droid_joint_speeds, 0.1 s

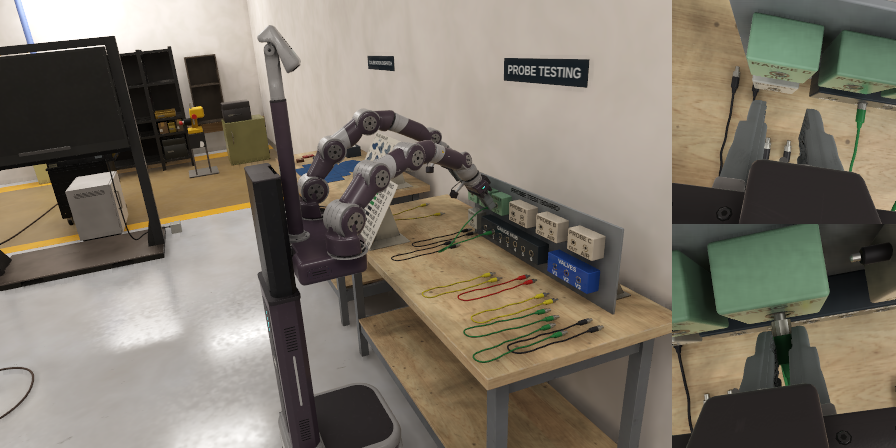R joints -20 49 19 46 -18 37 32, 691 -5 210, 54 0 -84, 0 -100 0, 13. L joints -3 33 14 70 -2 30 4, 665 160 279, 55 -1 -84, -1 -100 0, 28. Torso joints 741. Base. Camera -338 -1550 867, 25 90 -35, 95 -30 -10

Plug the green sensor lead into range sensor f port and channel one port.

[0.03, 0.25, -0.19, -0.23, 0.10, 0.16, -0.12, 1.00, 0.00, 0.02, -0.01, -0.01, 0.00, 0.01, 0.00, 0.70, 0.000, 0.000, 0.000, 0.00]
